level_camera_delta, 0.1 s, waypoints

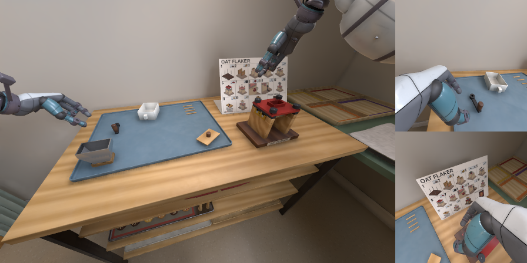R 244 130 543, -56 82 -10, 53 45 72, 26, tips 21 26 153, 22 90 155, 9 54 93. L -464 290 454, 54 81 22, 35 2 -94, 32, tips 22 -22 154, 22 -94 155, 8 -54 93. Camera 402, 0 62 78, 100 0 0

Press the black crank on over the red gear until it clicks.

R450500500504499495501t501501500i500500500m500500500 L520510510503497492495t500495499i500506499m500500498
